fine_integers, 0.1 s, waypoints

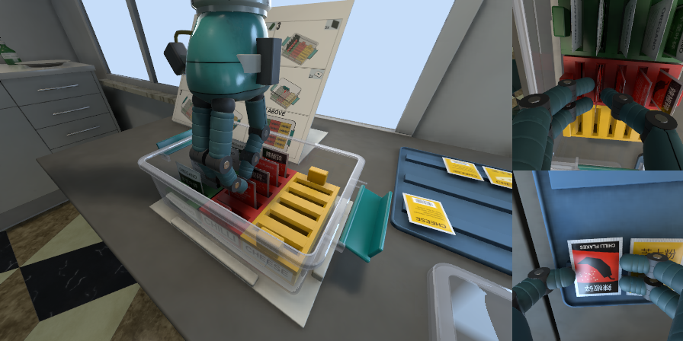R 512 -434 9, 0 0 -100, 34 94 0, 40, tips 0 -29 129, 12 28 130, -12 28 130. L 363 90 78, -4 0 -100, 94 -33 -4, 6, tips 0 12 146, 12 -11 147, -12 -12 147. Base. Head 15 35. Camera 193 23 210, 79 21 -58, 26 -97 0
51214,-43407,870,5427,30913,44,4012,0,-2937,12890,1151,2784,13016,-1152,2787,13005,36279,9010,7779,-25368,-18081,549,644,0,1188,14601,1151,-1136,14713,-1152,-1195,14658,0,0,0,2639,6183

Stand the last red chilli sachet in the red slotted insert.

51165,-43428,1172,5191,30963,128,2512,0,-2679,12809,1152,2684,13045,-1152,2683,13038,36327,9036,8278,-25370,-18083,540,1262,0,1539,14603,1152,-1489,14715,-1152,-1441,14659,9,25,2,2647,6153
